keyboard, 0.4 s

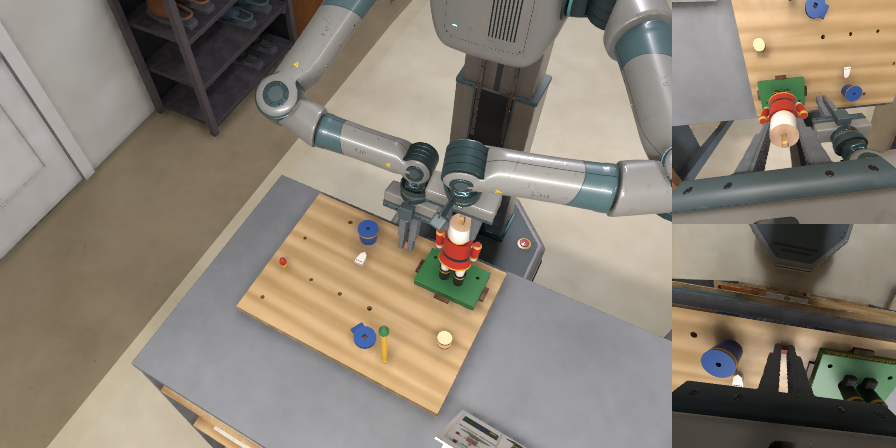R 81 1227 789, -9 98 -15, 87 0 -50, 11. L 178 1009 682, 9 98 19, -89 -1 47, 45. Base. Camera 2101, -6 82 57, 100 7 0

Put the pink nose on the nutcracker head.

R> r30 s2 k1 x11 L> x10
